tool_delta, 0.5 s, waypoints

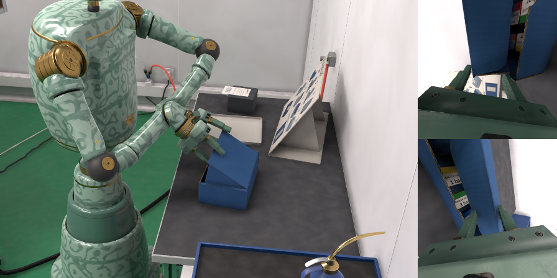R 48 937 1472, 75 63 -19, 62 -77 -14, 47. L 80 939 1609, 92 34 -22, -25 91 33, 69. Base. Camera 1912, 1 51 86, 100 -3 0

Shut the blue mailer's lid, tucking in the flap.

R500483503514500500499 L500503502499500500501 B500500500
